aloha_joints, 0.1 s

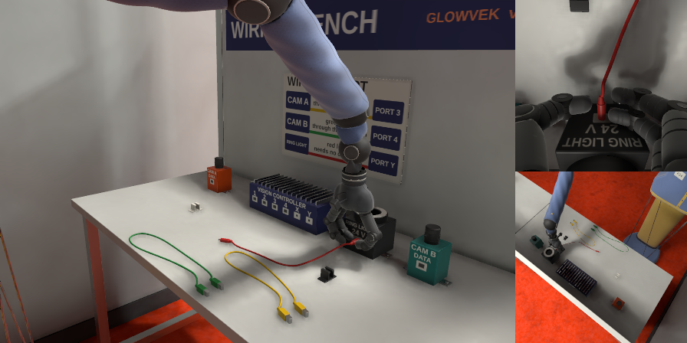R joints 85 47 -122 66 -50 8 27, 869 -570 36, 9 1 -100, 5 100 1, 23, tips 0 -24 159, 15 22 160, -15 21 160. Torso joints 928. Base. Camera 36 -1150 518, 63 73 -28, 76 -65 1
[1.485, 0.817, -2.132, 1.160, -0.881, 0.141, 0.479, 0.15, 0.000, -0.024, 0.159, 0.015, 0.022, 0.160, -0.015, 0.021, 0.160, 0.928, 0.000, 0.000, 0.000]

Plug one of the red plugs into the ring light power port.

[1.484, 0.813, -2.131, 1.156, -0.884, 0.143, 0.483, 0.16, 0.000, -0.024, 0.159, 0.015, 0.022, 0.160, -0.015, 0.026, 0.160, 0.928, 0.000, 0.000, 0.000]
